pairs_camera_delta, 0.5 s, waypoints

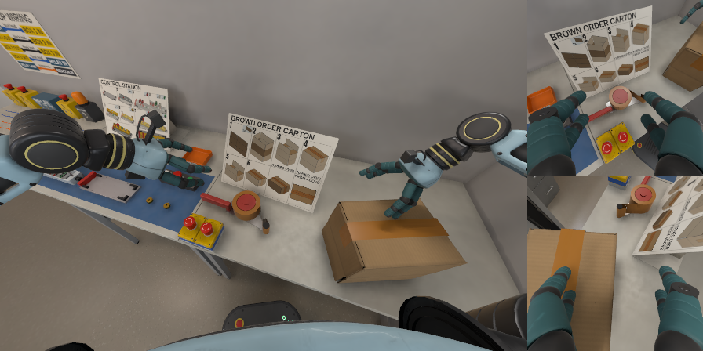R 319 46 484, -53 59 61, -12 -77 63, 112, tips 19 -66 131, 19 66 131, -19 66 131, -19 -66 131. L -172 -26 426, 53 9 84, 66 57 -48, 76, tips 18 46 131, 19 -46 131, -19 -46 131, -19 46 131. Base. Head -6 50. Camera 1486, 0 -64 -77

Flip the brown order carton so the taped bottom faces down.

R: position x=+208 y=+32 z=-23 rotation rx=+0.0 ry=+16.7 rz=+26.7 thumb thumb_x=+0 thumb_y=+0 thumb_z=+0 index index_x=+0 index_y=+0 index_z=+0 middle middle_x=+0 middle_y=+0 middle_z=+0 ring ring_x=+0 ring_y=+0 ring_z=+0 | L: position x=+0 y=+0 z=+0 grip=-1 index index_x=+0 index_y=+0 index_z=+0 middle middle_x=+0 middle_y=+0 middle_z=+0 ring ring_x=+0 ring_y=+0 ring_z=+0 | base forward=+0 left=+0 turn_left=+0.0
